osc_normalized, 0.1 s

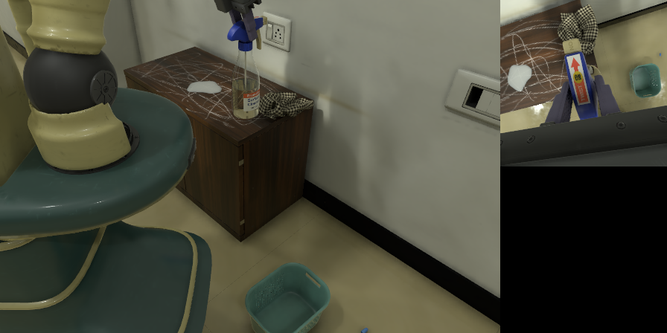R 283 411 665, 25 22 -94, 67 -75 1, 32. Camera 312 -465 973, -2 78 -63, 100 2 0

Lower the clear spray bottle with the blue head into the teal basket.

[0.000, 0.000, 0.000, 0.000, 0.000, 0.000, 1.00]
